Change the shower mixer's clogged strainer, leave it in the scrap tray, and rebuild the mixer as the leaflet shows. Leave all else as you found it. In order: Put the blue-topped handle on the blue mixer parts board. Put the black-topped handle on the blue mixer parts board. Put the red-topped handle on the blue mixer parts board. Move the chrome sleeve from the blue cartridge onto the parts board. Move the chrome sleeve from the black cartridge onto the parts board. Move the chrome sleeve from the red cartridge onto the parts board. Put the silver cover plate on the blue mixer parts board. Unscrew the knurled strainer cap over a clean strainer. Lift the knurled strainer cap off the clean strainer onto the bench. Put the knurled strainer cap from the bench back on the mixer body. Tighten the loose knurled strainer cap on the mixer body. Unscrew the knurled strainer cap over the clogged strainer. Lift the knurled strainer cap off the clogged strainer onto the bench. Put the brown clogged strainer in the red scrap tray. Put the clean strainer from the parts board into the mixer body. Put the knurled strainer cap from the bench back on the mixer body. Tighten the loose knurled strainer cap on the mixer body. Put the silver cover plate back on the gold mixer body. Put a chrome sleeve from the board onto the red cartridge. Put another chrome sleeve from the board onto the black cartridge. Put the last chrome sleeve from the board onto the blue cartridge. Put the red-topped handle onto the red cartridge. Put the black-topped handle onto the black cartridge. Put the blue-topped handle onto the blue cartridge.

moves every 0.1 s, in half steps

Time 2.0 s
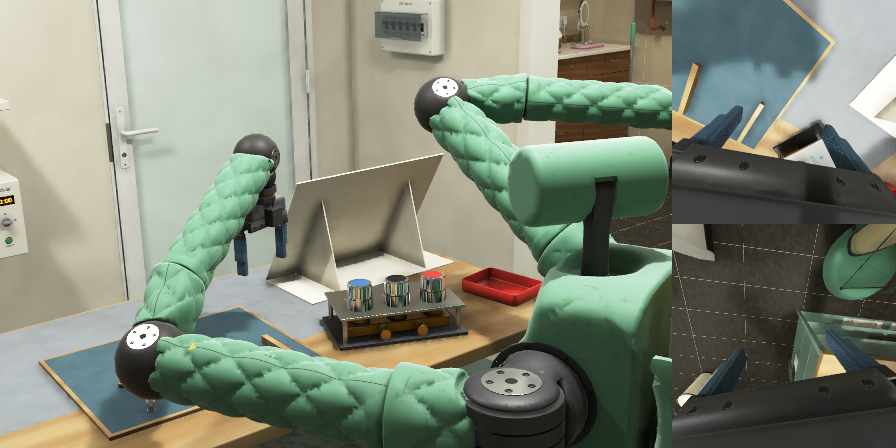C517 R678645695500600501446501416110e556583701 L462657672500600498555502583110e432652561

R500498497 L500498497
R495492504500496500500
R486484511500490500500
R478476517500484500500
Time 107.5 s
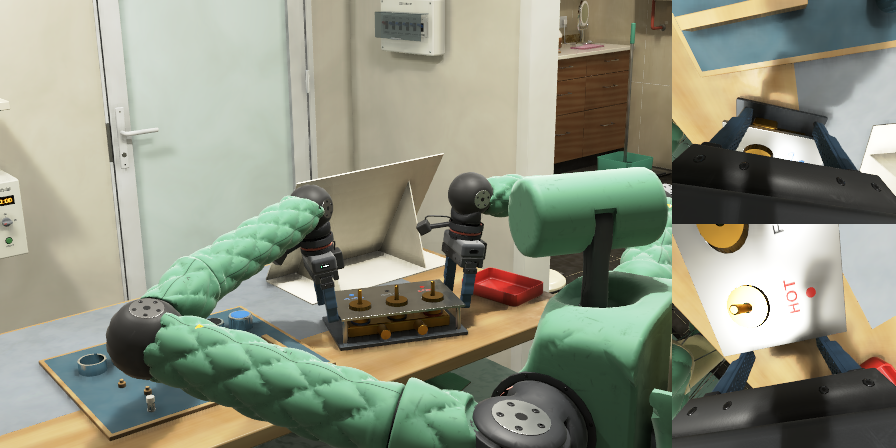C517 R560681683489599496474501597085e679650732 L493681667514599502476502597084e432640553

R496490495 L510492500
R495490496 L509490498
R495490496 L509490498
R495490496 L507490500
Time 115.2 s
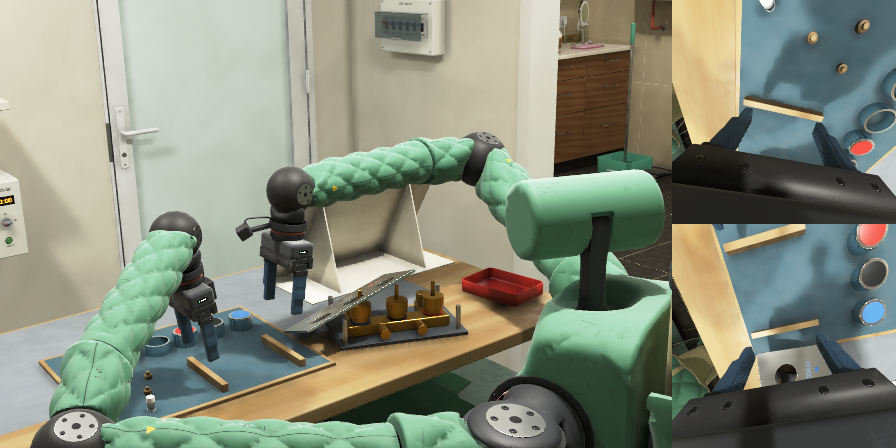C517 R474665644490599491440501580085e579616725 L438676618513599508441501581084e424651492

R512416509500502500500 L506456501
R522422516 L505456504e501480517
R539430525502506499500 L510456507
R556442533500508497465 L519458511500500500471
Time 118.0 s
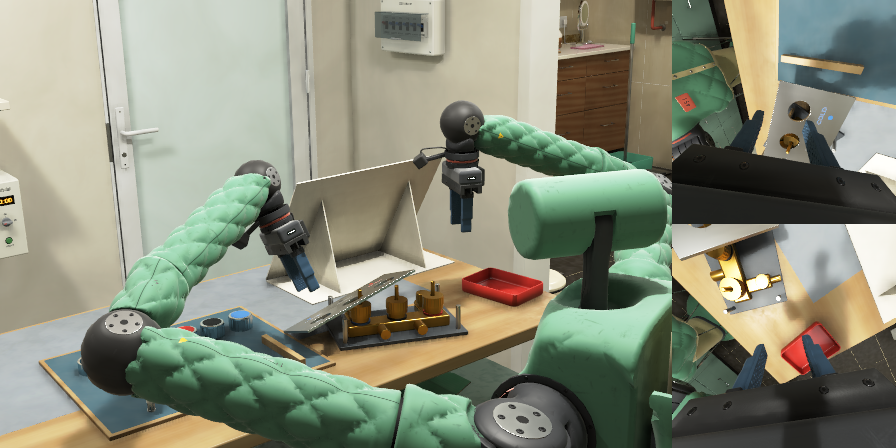C517 R565648701501600499475502597050e673644733 L486661646542590486460532586055e428638536

R515498506 L514518499
R506498501 L513516497
L512514496
L509510496
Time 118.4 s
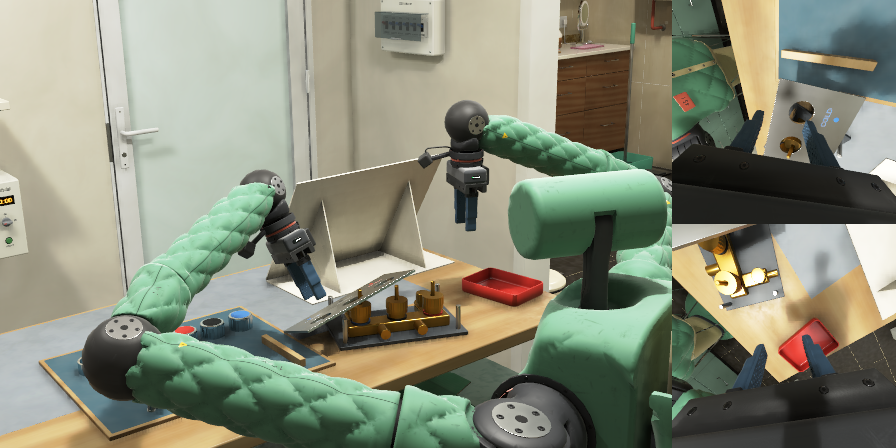C517 R567649702501600499475502597050e675645733 L489665646543589485461534586055e428641537

hold
L502500496
hold
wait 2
L502500496
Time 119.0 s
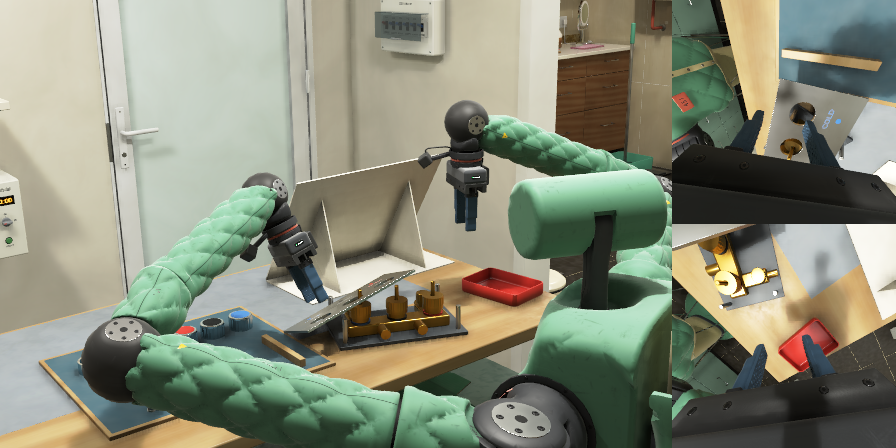C517 R567649702501600499475502597050e675645733 L490666646543589485461534586055e427641537

L504504495500502500500
L505508496
L505508496
L506508495499500498500
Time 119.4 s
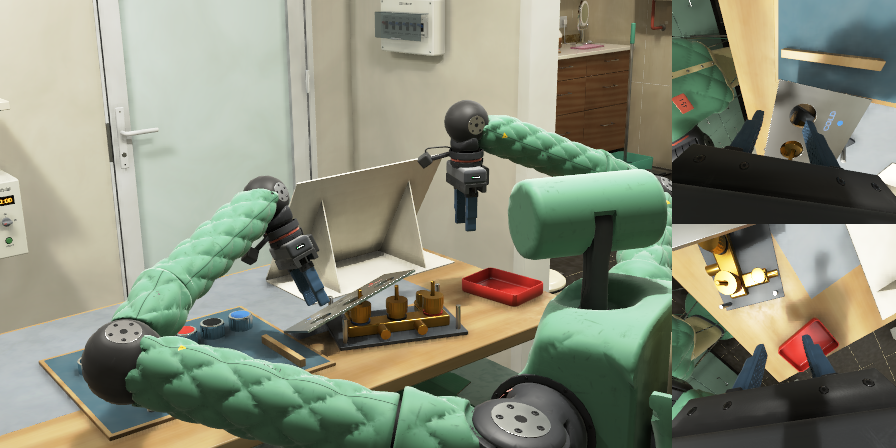C517 R567649702501600499475502597050e675645733 L490668646543589484462534586055e427642537

L505508494
L505508494
L506508495
L506508495502500499500
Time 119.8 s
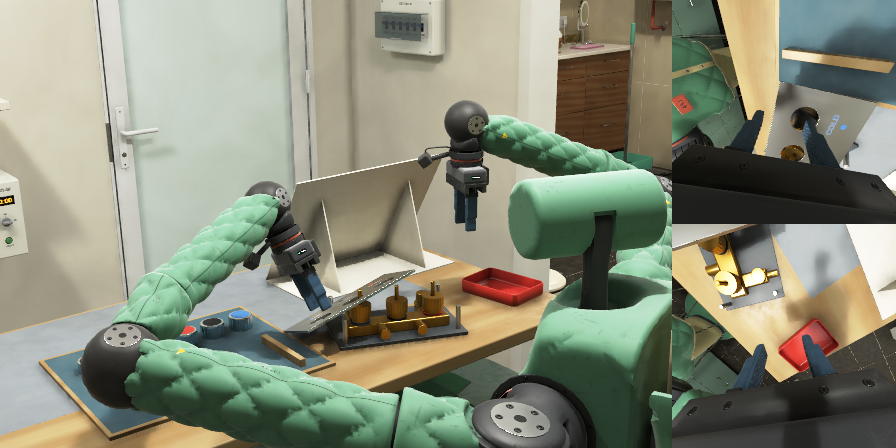C517 R567649702501600499475502597050e675645733 L491670645544588484462535586055e427644537

L506508495
L506508495
L506508495
L506508495
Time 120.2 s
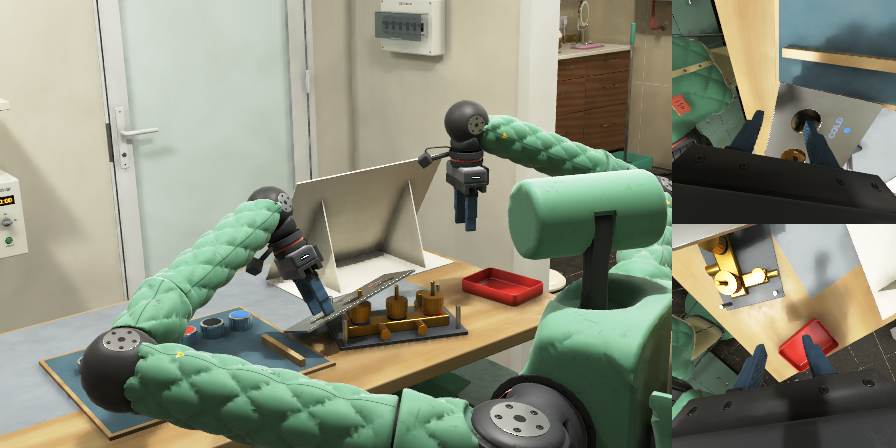C517 R567649702501600499475502597050e675645733 L493673645545588484462534586055e427645537

L506508495
L506508495
L505508496
L505508496
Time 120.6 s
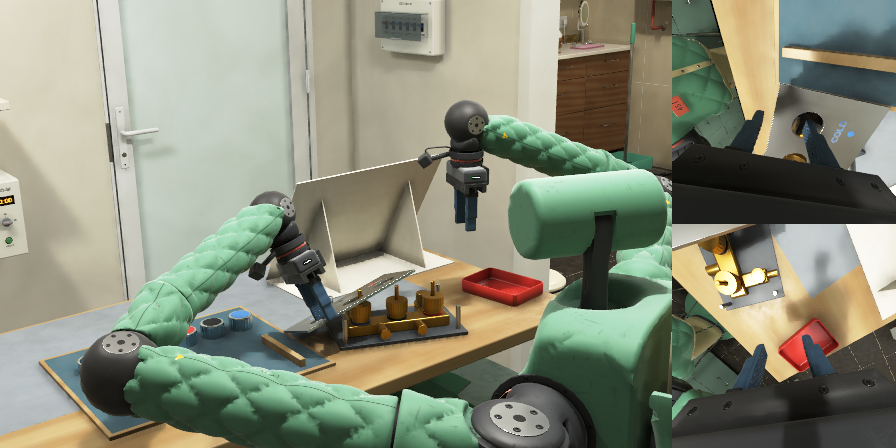C517 R567649702501600499475502597050e675645733 L494675644544588484462534586055e426646536

L505508496
L506508495
L505508496
L505508496
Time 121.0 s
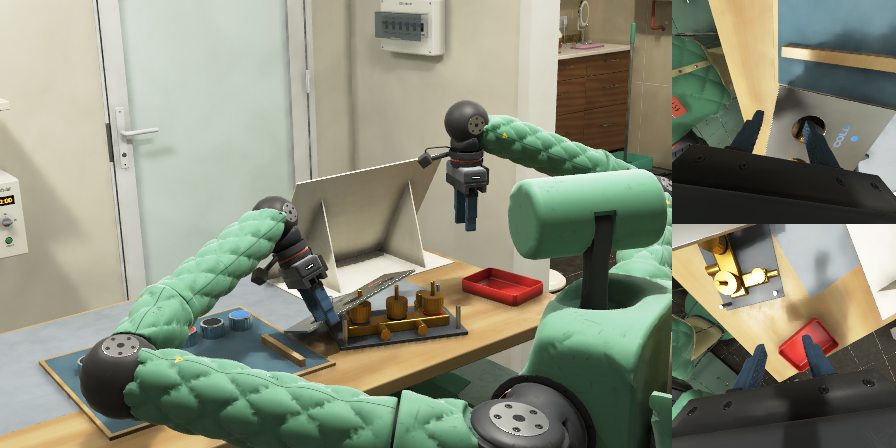C517 R567649702501600499475502597050e675645733 L495677644545588484462534586055e426647536

L505506496
hold
hold
hold
L500496497500500500460
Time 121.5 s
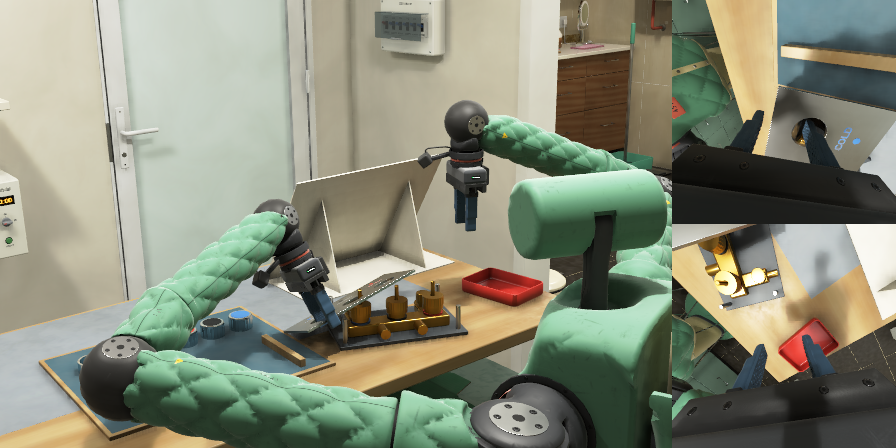C517 R567649702501600499475502597050e675645733 L495678644545588484462534586055e426648536

L500496497500500500460e502498506
L502498496500500500460
L502498496500500500462
hold
